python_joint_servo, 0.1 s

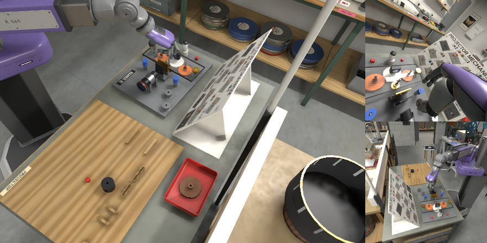R joints -54 97 59 2 -60 -3, 411 537 162, 0 0 -100, 54 84 -1, 40, tips 14 20 122, 24 74 123, 6 75 123, -9 31 79, -18 32 70. Torso joints 662. Base. Camera 1033 111 842, -42 37 -83, 59 80 6
arm.servo_j([-0.946, 1.686, 0.059, 0.035, -1.046, -0.056])
arm.gripper.move(0.040)
arm.move_thumb(0.014, 0.020, 0.122)
arm.move_index(0.024, 0.074, 0.123)
arm.move_middle(0.006, 0.075, 0.123)
arm.move_ring(-0.009, 0.031, 0.079)
arm.move_little(-0.018, 0.032, 0.070)
torso.move(0.662)
base.move(0.000, 0.000, 0.000)

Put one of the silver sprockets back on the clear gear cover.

arm.servo_j([-0.862, 1.639, 0.073, 0.110, -0.998, -0.182])
arm.move_thumb(0.015, 0.020, 0.122)
arm.move_index(0.024, 0.075, 0.123)
arm.move_ring(-0.009, 0.031, 0.078)
arm.move_little(-0.018, 0.033, 0.071)
base.move(0.000, 0.000, -0.001)
